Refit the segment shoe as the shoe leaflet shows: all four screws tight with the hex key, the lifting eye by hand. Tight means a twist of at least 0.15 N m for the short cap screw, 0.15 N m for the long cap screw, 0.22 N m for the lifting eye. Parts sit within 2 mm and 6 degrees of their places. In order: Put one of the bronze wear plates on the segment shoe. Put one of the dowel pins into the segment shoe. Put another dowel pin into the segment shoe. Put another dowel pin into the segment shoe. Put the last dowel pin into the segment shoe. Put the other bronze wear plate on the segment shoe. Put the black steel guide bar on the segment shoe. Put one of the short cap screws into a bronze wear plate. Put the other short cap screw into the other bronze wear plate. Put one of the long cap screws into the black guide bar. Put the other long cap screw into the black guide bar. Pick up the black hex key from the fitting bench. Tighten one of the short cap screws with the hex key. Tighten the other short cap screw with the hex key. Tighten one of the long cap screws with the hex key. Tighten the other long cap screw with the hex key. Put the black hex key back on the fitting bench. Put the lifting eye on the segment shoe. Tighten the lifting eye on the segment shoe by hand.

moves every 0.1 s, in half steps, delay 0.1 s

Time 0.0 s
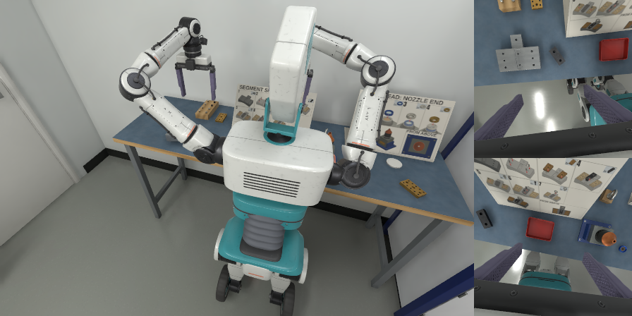C542 R556617474500600500597500474128e608568423 L461616481500600500597500474128e423576422

hold
R500494500 L500494500
R500482500e500482500 L500482500e500482500
R500466500e500464500 L500466500e498466501
R500454500e500456500 L500454500e500456500
R500448500e497458499 L500448500e504454500
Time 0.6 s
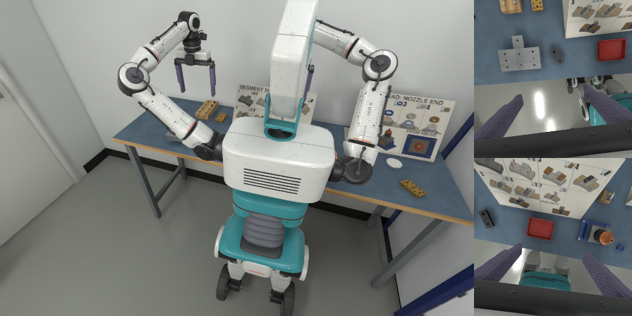C542 R556612474500600500597500474128e608564423 L461610481500600500597500474128e423572423

R500452500e497458499 L500454500e504456499
R500458500e500460500 L500460500e500460500
R500462500e501460502 L500462500e498460501
R500468500e503460501 L500468500e496462500
R500482500e504468500 L500480500e496472500
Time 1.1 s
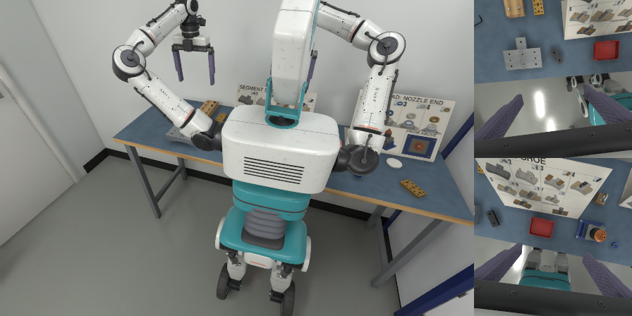C542 R556599474500600500597500474128e608552423 L461598481500600500597500474128e423560423

hold
hold
hold
hold
hold
R524512489500496500460
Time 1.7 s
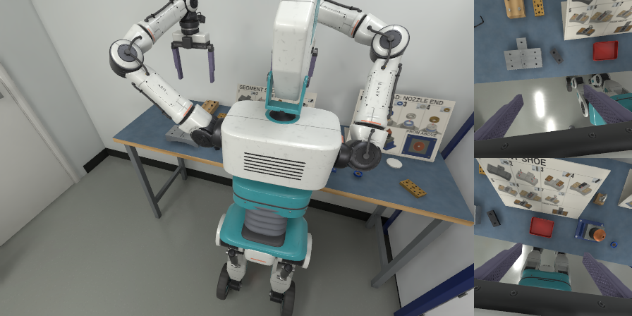C542 R556598474500600500597500474128e608548423 L461596481500600500597500474128e423557422

R550528481500490500460
R574538474500488500460
R584544468500490500466e587514464
R590546466500490500500e587520458
R589546464500490500500e584528457
